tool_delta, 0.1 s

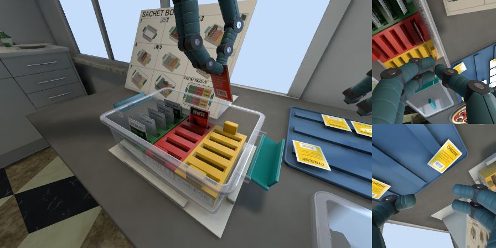R 281 105 191, -29 90 32, -93 -18 -33, 46, tips 0 -32 130, 12 31 131, -12 31 131. L 47 45 230, 28 96 -2, 85 -24 48, 0, tips 0 8 145, 12 -7 146, -12 -6 146. Base. Head 15 35. Camera 209, 0 58 81, 100 0 0

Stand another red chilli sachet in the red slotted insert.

R525463499511508527501t500499500i500500500m500500500 L505483495516512472500t500492497i500506498m500507497 B500500500 E500499
